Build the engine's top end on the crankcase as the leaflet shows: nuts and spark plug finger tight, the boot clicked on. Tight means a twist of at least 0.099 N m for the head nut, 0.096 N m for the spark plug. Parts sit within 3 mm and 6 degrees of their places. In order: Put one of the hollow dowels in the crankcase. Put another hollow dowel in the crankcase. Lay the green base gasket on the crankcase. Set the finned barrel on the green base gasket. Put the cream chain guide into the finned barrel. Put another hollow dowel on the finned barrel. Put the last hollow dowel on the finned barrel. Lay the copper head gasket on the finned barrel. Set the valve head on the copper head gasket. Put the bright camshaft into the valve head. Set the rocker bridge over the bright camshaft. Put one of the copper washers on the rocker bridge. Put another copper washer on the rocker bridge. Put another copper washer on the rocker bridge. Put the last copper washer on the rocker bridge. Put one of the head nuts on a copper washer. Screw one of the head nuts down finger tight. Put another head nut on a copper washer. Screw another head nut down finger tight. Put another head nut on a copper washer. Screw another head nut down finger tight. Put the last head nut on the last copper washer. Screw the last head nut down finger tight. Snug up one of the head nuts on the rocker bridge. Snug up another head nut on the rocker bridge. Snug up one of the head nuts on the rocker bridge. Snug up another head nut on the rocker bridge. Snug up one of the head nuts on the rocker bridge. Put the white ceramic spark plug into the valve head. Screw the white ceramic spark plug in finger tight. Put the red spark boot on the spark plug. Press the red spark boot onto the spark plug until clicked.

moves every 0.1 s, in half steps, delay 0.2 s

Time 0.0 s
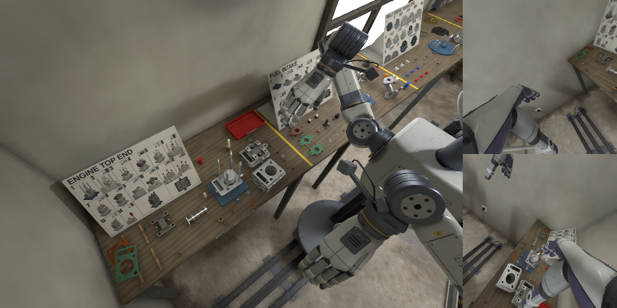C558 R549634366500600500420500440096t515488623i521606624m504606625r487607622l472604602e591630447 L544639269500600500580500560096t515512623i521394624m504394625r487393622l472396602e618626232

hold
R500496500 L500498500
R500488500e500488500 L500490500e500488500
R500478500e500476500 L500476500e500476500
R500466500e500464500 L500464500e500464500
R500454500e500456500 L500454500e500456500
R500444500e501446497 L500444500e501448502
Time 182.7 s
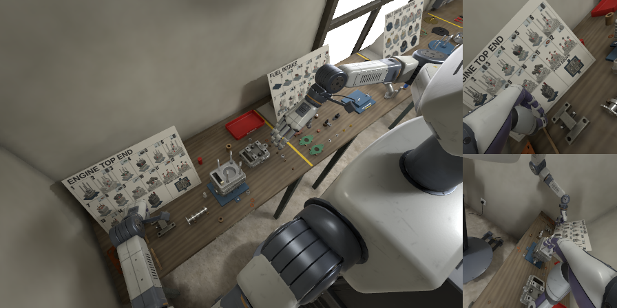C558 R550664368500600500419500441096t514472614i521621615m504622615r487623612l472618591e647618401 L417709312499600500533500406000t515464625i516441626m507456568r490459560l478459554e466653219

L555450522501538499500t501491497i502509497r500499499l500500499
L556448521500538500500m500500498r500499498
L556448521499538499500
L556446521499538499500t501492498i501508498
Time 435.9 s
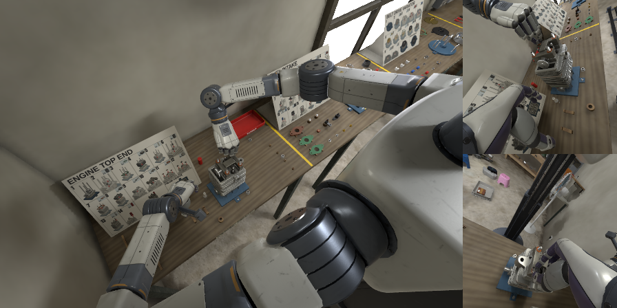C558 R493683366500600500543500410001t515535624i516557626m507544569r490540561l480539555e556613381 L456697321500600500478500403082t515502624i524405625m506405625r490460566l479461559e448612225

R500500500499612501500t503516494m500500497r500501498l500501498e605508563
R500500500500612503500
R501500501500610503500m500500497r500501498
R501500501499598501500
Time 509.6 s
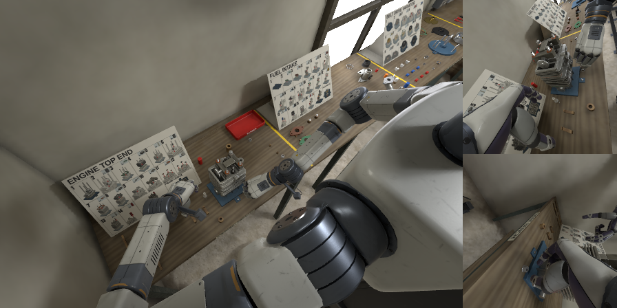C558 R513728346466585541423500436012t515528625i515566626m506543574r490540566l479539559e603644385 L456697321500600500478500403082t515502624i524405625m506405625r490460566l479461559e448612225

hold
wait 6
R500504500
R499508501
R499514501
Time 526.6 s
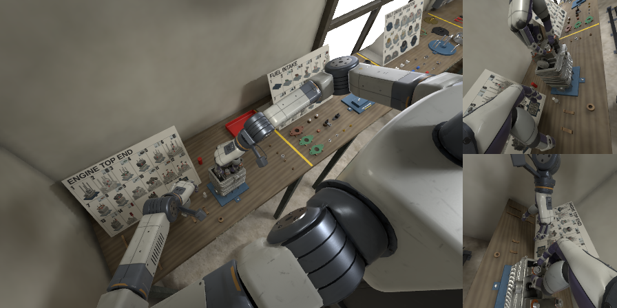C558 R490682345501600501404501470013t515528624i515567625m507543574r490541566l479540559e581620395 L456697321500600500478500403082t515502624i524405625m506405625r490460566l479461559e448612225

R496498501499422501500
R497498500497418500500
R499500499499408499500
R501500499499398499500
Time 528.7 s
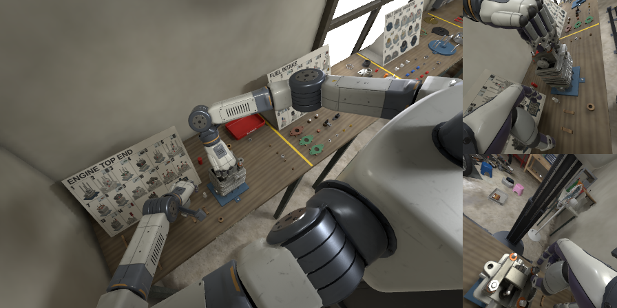C558 R490682345500600500560500420012t515528624i515567625m507543574r490541566l479540559e548614372 L456697321500600500478500403082t515502624i524405625m506405625r490460566l479461559e448612225

Rt500503500i500496500
Rt500503500i500496500
Rt500503500i500496500
Rt500504500i500496500
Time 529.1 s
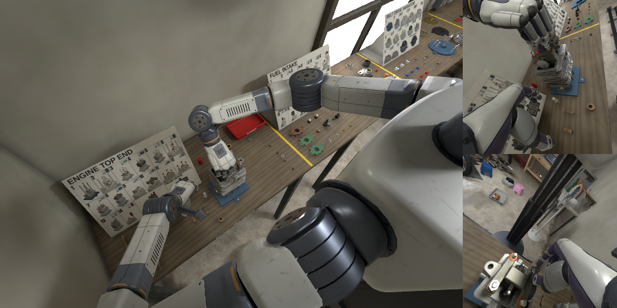C558 R489682345500600500560500420005t515532624i515562625m507543574r490541566l479540559e548614372 L456697321500600500478500403082t515502624i524405625m506405625r490460566l479461559e448612225

Rt501500500i500499500
R500502500500514500500t501506498i501493498m500500499r500500499
R499502499501534501500t501513495i502487495m500500497r500500497l500500497
R500502500501564501500t502516494i503484494
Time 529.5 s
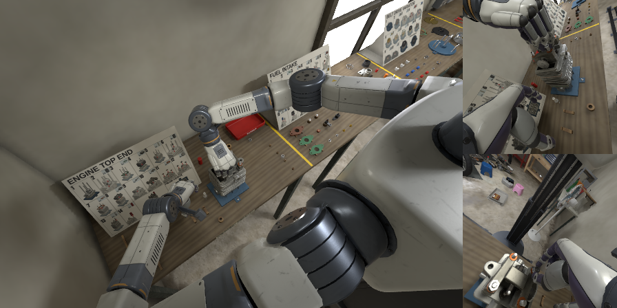C558 R490682345500600500560500420003t515534625i516560626m507543574r490541566l479540559e548614372 L456697321500600500478500403082t515502624i524405625m506405625r490460566l479461559e448612225

R501500501500588500500m500500497r500500497l501500497
R501500501499604501500t502516494m500500497r500500497l501501498
R501500501499610501500t502516495i502485494m500500497l501501498e595518570
R501500501499612501500m500500497r500500497l500500498e593508566
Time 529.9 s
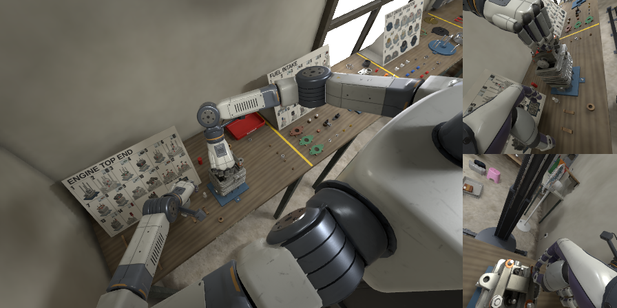C558 R489682345500600501536501407000t515535624i516558625m507543571r490541563l479540557e556617379 L456697321500600500478500403082t515502624i524405625m506405625r490460566l479461559e448612225

R501500501499612501500m500500497l500500498e584496556
R500500500499604501500m500500497r500501497l500500498e568494543
R500500500499596501500e556500530
R500502500499588501500m500500497r500501497l500501498e541508516
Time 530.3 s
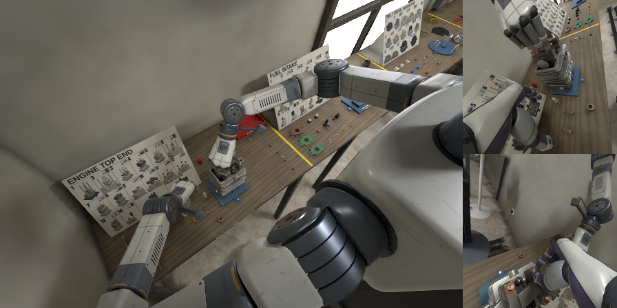C558 R489682345500600501467501406000t514536624i516558625m507543568r490541560l479540554e572619391 L456697321500600500478500403082t515502624i524405625m506405625r490460566l479461559e448612225

R501502499500584500500e532520505
R500500497500584500500
R500500497500590500500t504516494m500501499r500501499
R501500499500600500500
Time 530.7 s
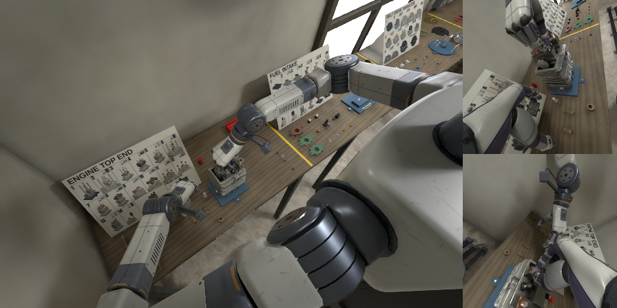C558 R490682345500600500414500449000t514536624i516558625m507544564r490542557l479541551e581620396 L456697321500600500478500403082t515502624i524405625m506405625r490460566l479461559e448612225

R500500500500608500500
R499500499503612500500
R499500499503612500500e458564427
R499500499501612499500e445552420
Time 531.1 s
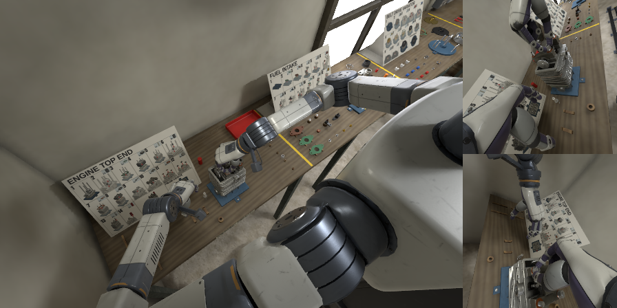C558 R490682345500600499400500509000t514536624i516558625m507545563r490542556l478541551e584632389 L456697321500600500478500403082t515502624i524405625m506405625r490460566l479461559e448612225

R499500499501602499500e444540421
R499500499501580499500e449524435
R499500499501554499500e460506461
R499500499501528499500
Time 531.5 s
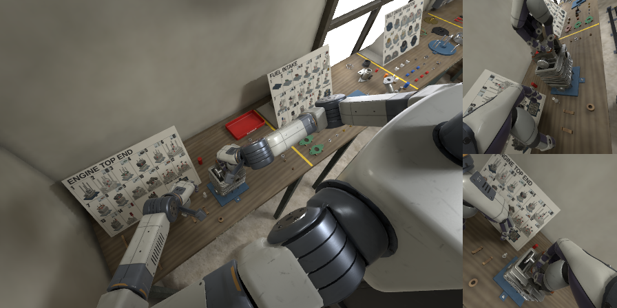C558 R490682345499600499430500572001t514536624i516558625m507545563r490542556l478541551e576642375 L456697321499600500478500403082t515502624i524405625m506405625r490460566l479461559e448612225

hold
hold
hold
Rt502508498i501493498
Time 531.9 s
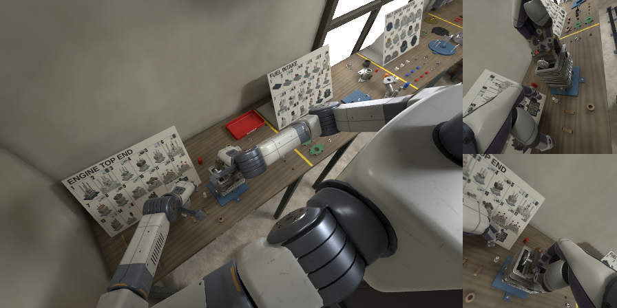C558 R490682345499600500450499587001t514536624i516558625m507545563r490542556l478541551e571643370 L456697321499600500478500403082t515502624i524405625m506405625r490460566l479461559e448612225

Rt500499500i500499500
Rt500498500i500502500
Rt500496500i499504500
Rt501494500i500506500m500500502r500499502l500499501
Rt501494500i499506500m500497504r500497503l501497503
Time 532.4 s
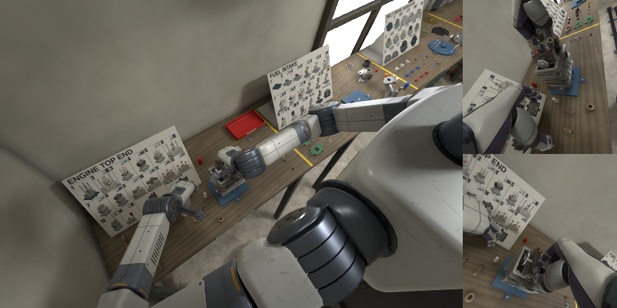C558 R490682345499600500450500587003t513534624i516559625m507545563r490542556l478541551e571643370 L456697321499600500478500403082t515502624i524405625m506405625r490460566l479461559e448612225

Rm500499507r500499506l500498505
Rt501499500m499500504r500499504
R501500501500488500500m499500503r500500503
R500500500500470500500m500500502r500500502l500500502
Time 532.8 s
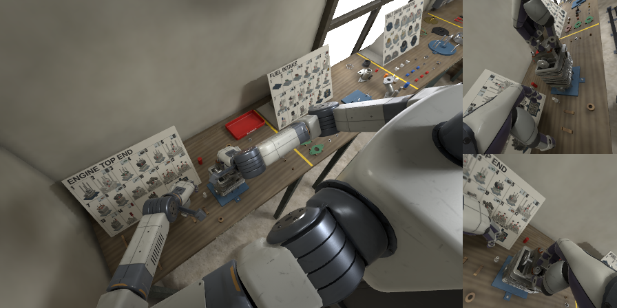C558 R489682345500600500450500586012t514527624i515566625m507542567r490540560l479539554e571643370 L456697321500600500478500403082t515502624i524405625m506405625r490460566l479461559e448612225

R501500501500442500500m500500502r500500502
R501500501500416500500m500500502r500500502l501500502e544464569
R503498500500398500500m500500502r500500502e551450582
R503498500499390499500m500500502r500500502l500500502e546440580
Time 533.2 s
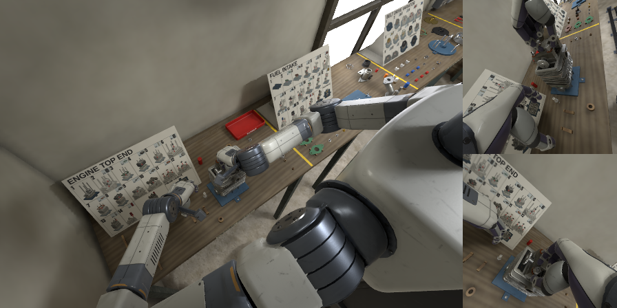C558 R489682345500600500435500576012t515528624i515567625m507543570r490540563l478539557e574642374 L456697321500600500478500403082t515502624i524405625m506405625r490460566l479461559e448612225

R501500499499388499500m500500502e538434572
R500500500497388500500l500500501e524424563
R500500500497394500500m500501502
R499498501499402501500
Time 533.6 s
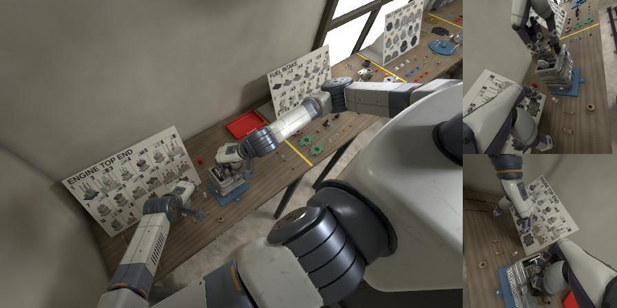C558 R490682345501600501402501518012t515528624i515567625m507542572r490540566l479539559e582631389 L456697321500600500478500403082t515502624i524405625m506405625r490460566l479461559e448612225

R499498501499412501500
R497498503499416501500
R499498501497418500500
R500498500497414500500
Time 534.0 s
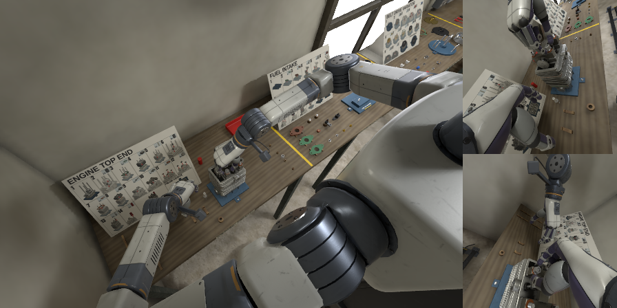C558 R490682345501600501408501461012t515528624i515567625m507543574r490540566l479539559e581617396 L456697321500600500478500403082t515502624i524405625m506405625r490460566l479461559e448612225

R500500500497406500500
R499500499497398500500
R497498497500394500500
R497498497500390500500
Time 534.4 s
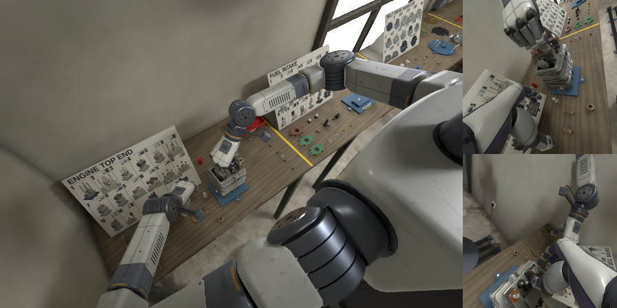C558 R490682345500600501449501414013t515528624i515567625m507543574r490540566l479539559e574616394 L456697321499600500478500403082t515502624i524405625m506405625r490460566l479461559e448612225

R499500499500388500500
R500502500501392499500e408480424
R500502500501410499500e425476433
R500500503503434500500e446480446
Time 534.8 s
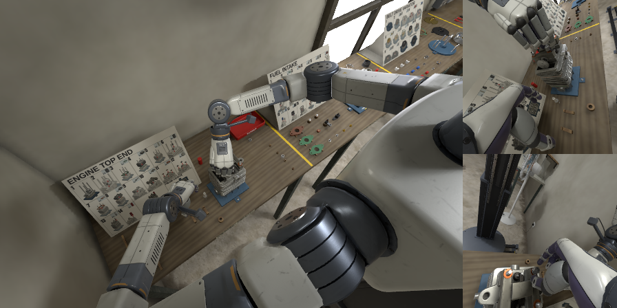C558 R490682345499600499517500401013t515528624i515567625m507543574r490540566l479539559e559617383 L456697321499600500478500403082t515502624i524405625m506405625r490460566l479461559e448612225

R500500503501464499500e472490468
hold
hold
hold
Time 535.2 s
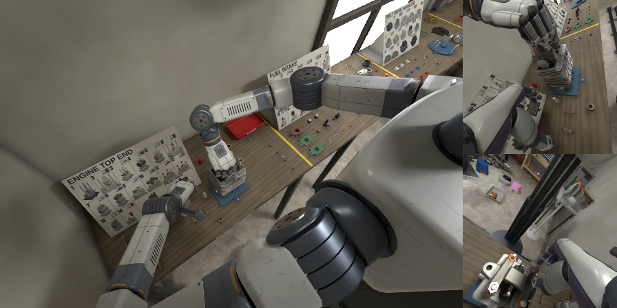C558 R489682345500600499560500420013t515528624i515567625m507543574r490540566l479539559e548613372 L456697321499600500478500403082t515502624i524405625m506405625r490460566l479461559e448612225

Ri500499500
Rt500504500i500495500
hold
Ri500495500
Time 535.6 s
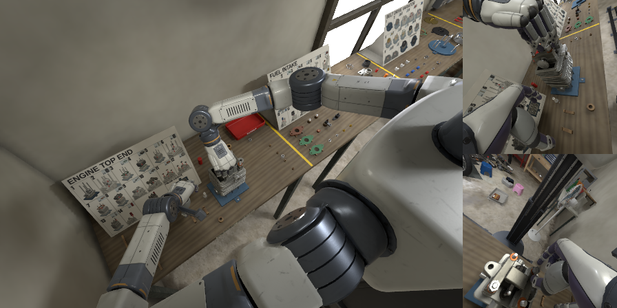C558 R490682345500600500560500420012t515528624i515566625m507543574r490540566l479539559e548613372 L456697321500600500478500403082t515502624i524405625m506405625r490460566l479461559e448612225

Rt500503500i500495500
Rt500503500i501495500
Rt500503500i501495500
Rt500503501i500499500
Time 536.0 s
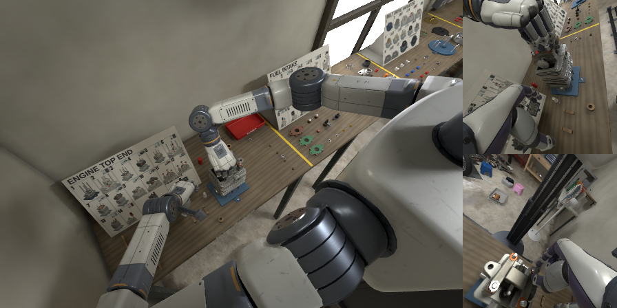C558 R490682345500600500560500420005t515532624i516560626m507543574r490540566l479539559e548613372 L456697321500600500478500403082t515502624i524405625m506405625r490460566l479461559e448612225

Rt500502499i500495498
Rt501509497i502489496m500500498r500500498l500500498
Rt502515494i503484494m500500497r500500497
R500500500500512500500t502516494i503483493m500500497l501500497
R500500500500532500500m500500497r500500497
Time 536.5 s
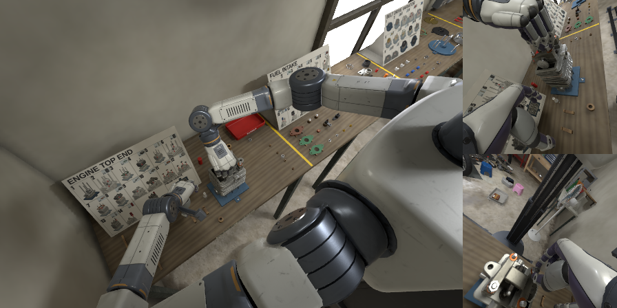C558 R490682345500600500560500420003t515534624i516558626m507543574r490540566l479539559e548613372 L456697321500600500478500403082t515502624i524405625m506405625r490460566l479461559e448612225

R500500500501560501500m500500497r500500497l501501497
R501500501501586501500i503484494m500500497e569516567
R500500503499604501500m500500497r500500497l500500498e586516575
R500500503499610501500m500500497l500500498e592512573
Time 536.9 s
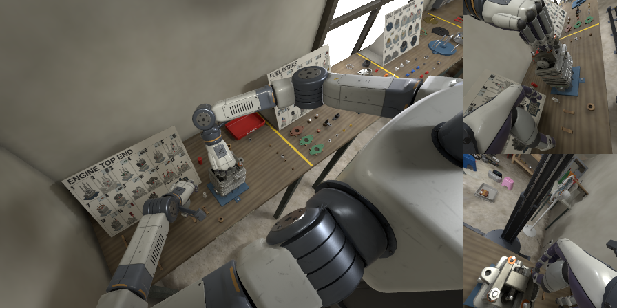C558 R490682345500600500544500410001t515534624i516557625m507544570r490540562l479539556e552615376 L456697321500600500478500403082t515502624i524405625m506405625r490460566l479461559e448612225

R501500501499608501500m500500497r500501497l500500498e589506564
R501500501500608500500e581496556
R501500501499602501500t503515495m500500497l500501499e565484545
R501500501499590501500e549484534
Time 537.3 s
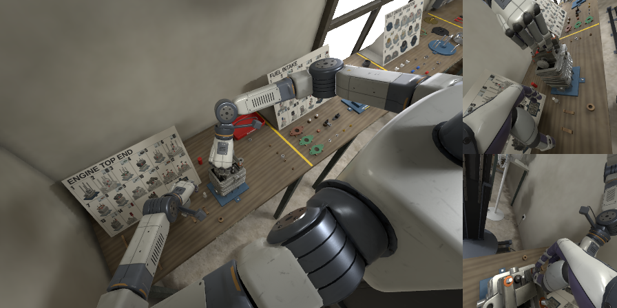C558 R490682345500600501477501403001t514535623i517557625m507544566r490540558l479540553e568617389 L456697321500600500478500403082t515502624i524405625m506405625r490460566l479461559e448612225

R501500501499582501500m500501498r499501499l500501499e538494522
R501500501500580500500e531508512
R503500500501580501500e525524501
R501500499501580501500t504515495r500501499l500501499e521542491
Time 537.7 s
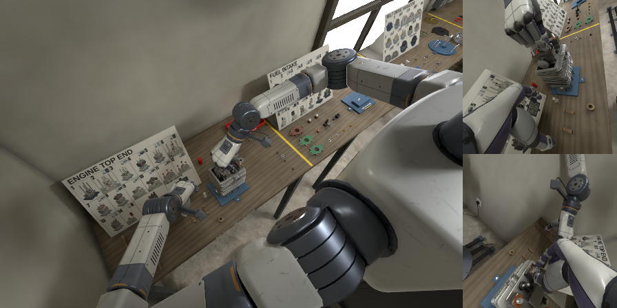C558 R490682345500600500425500434001t514535623i517557625m507544563r490541557l479541552e578615396 L456697321500600500478500403082t515502624i524405625m506405625r490460566l479461559e448612225

R503500500501590501500
R501500501501600499500
R500500500501610499500
R500500500503612500500
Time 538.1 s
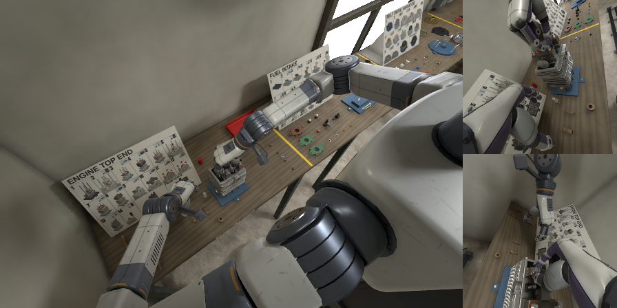C558 R490682345500600499402500481001t514536623i517558625m507545563r490542556l478542551e582622395 L456697321500600500478500403082t515502624i524405625m506405625r490460566l479461559e448612225

R500500500503612500500e454560425
R499500499503608500500e444548421
R500500497501594499500e446536427
R500500497501572499500
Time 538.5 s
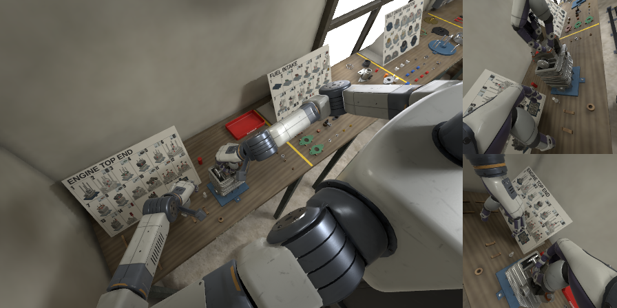C558 R490682345500600499414500550001t515535624i517557625m507545563r490542556l478542551e579636384 L456697321499600500478500403082t515502624i524405625m506405625r490460566l479461559e448612225

R500500497503542497500
hold
R501500499501504499500
hold
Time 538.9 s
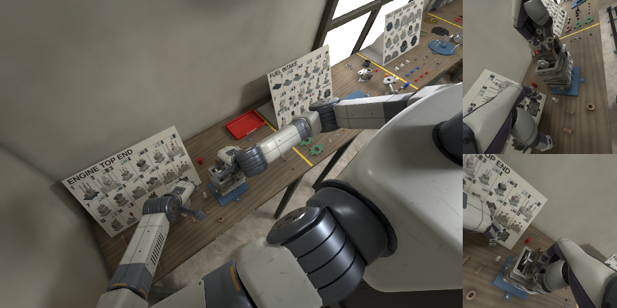C558 R490682345499600499448500586001t514535624i517557625m507545563r490542556l478542551e571642372 L456697321500600500478500403082t515502624i524405625m506405625r490460566l479461559e448612225

Rt505515495r500501500
Rt503508498i501491497
Rt500501500i500499500r500499500
Rt499498500i500502500r500499500
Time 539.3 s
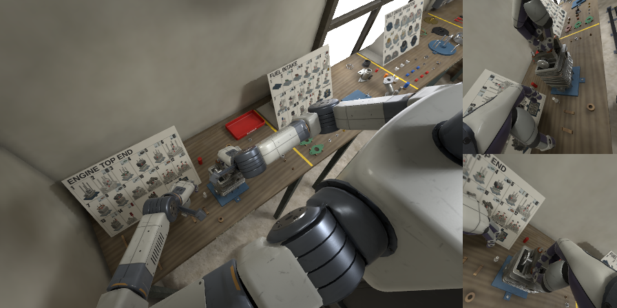C558 R490682345500600500450500587001t515535624i517557625m507545563r490542556l478542551e570642372 L456697321500600500478500403082t515502624i524405625m506405625r490460566l479461559e448612225

Rt500496500i500504500
Rt500493500i499507499m500500502r500500502l500499501
Ri498508499m500499505r500499504l500499503
Rt500497500i499505500m500499504r500497504l501498506
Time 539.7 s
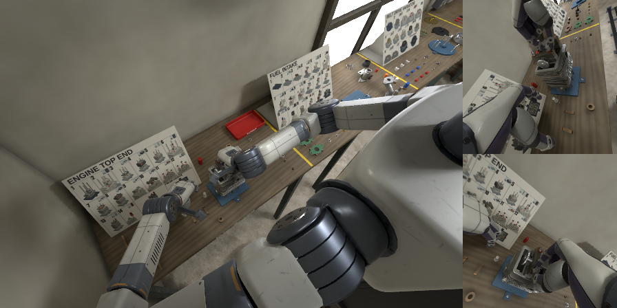C558 R490682345500600500450500586004t514533624i517560626m507545563r490542556l478542550e570642372 L456697321500600500478500403082t515502624i524405625m506405625r490460566l479461559e448612225

Ri499501500m500499507r500499506l500499504
R500500500500490500500m499500504
R500498500500472500500i500499500m499501504r500501503l500500502
R499498501500446500500m500500502r500500502
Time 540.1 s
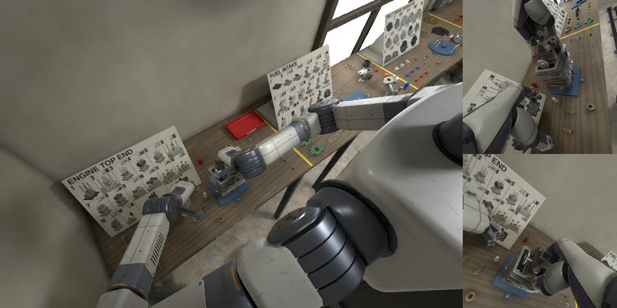C558 R490682345500600500450500586013t515528624i515567625m507543568r490540561l478540556e570642372 L456697321500600500478500403082t515502624i524405625m506405625r490460566l479461559e448612225

R500498503500418500500m500500502r500500502e542464567
R501500501500400500500m500500502r500500502l500500502e549450580
R501500501500392500500m500500502e549440580
R501500499499390501500e539436570
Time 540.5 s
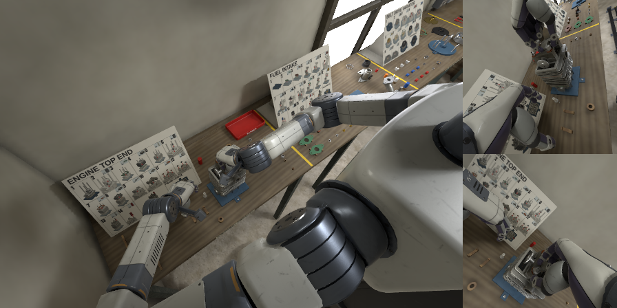C558 R489682345500600500431500573013t515528624i515567625m506544572r490540564l478540557e575639379 L456697321500600500478500403082t515502624i524405625m506405625r490460566l479461559e448612225

R500498500497390500500l501499501
R500498500497394500500
R499496501497404500500
R499498501499414501500
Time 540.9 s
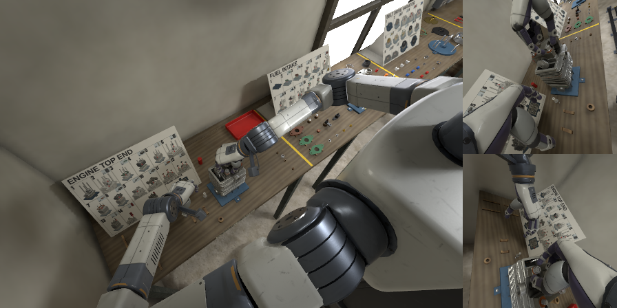C558 R490682345501600501400501501013t515528624i515567625m506543574r490540566l478540559e582626392 L456697321500600500478500403082t515502624i524405625m506405625r490460566l479461559e448612225

R500498503499418501500
R499498501499420501500
R497498500497420500500
R499498499499410499500e467538465
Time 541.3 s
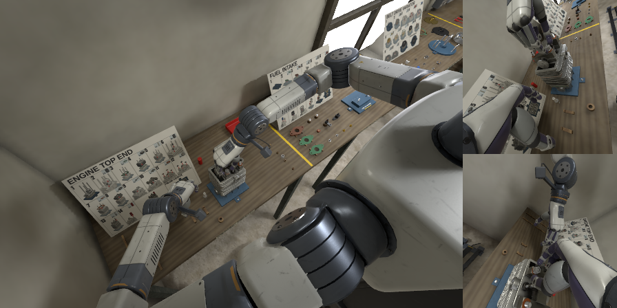C558 R490682345500600501416501445013t515528624i515567625m506543574r490540566l479539560e579614397 L456697321499600500478500403082t515502624i524405625m506405625r490460566l479461559e448612225

R499500499499398499500
R501502499497392500500
R500502500499390501500
R500502500500388500500
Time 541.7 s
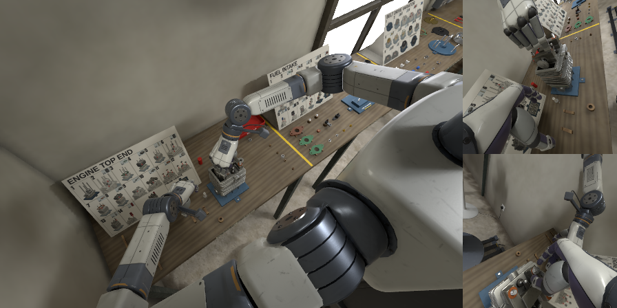C558 R490682345500600501453501412013t515528624i515567625m506543574r490540566l479539560e572618392 L456697321499600500478500403082t515502624i524405625m506405625r490460566l479461559e448612225

R497500500501392499500e405476424
R499500501501408499500e420474430
R500502500503428500500e440478444
R501502501503458500500
